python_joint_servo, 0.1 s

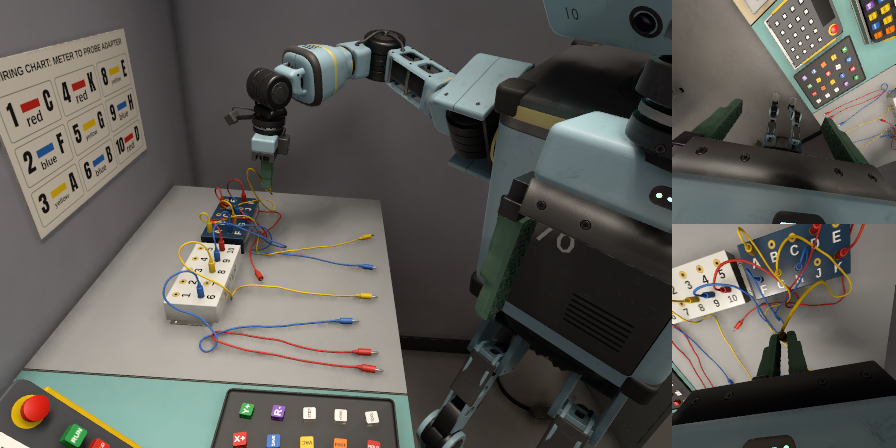R joints 71 110 -64 112 96 -79 47, 275 -589 174, 3 -4 -100, -68 -74 0, 11. L joints 125 21 -76 76 -75 114 -119, 486 115 416, 0 -1 -100, 0 -100 1, 110. Torso joints 487. Base. Camera 696 134 587, -56 -63 -53, -77 63 7
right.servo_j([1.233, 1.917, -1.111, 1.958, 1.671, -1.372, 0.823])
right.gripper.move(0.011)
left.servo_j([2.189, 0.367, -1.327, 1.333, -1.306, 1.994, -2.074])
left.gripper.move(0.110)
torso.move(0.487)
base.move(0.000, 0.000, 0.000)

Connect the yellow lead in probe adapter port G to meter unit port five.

right.servo_j([1.206, 1.797, -1.036, 1.932, 1.499, -1.350, 0.997])
right.gripper.move(0.000)
